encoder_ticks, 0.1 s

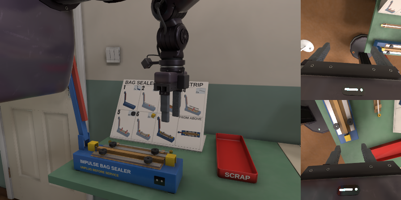R joints 128 53 -132 129 -69 11 82, 376 -227 201, 0 0 -100, 97 -23 0, 55. L joints 138 44 -130 96 -84 32 132, 494 288 347, 0 0 -100, 0 -100 0, 110. Torso joints 775. Base. Camera -130 -349 341, 92 33 -18, 34 -94 0
3506,2655,545,3514,1265,2170,2984,55,3623,2550,567,3143,1093,2412,3548,110,775,0,0,2048

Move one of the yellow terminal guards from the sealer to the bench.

3483,2675,550,3530,1260,2142,2904,51,3625,2549,567,3141,1091,2414,3546,110,773,0,0,2048
